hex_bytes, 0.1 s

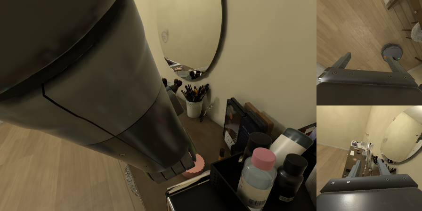R -45 173 365, -20 4 98, 89 -41 20, 49. L -1063 -82 897, 0 100 0, 94 0 -33, 110. Camera 484, -4 49 87, 100 9 0

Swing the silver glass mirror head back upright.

8048058458008008008DB800800800800800800000
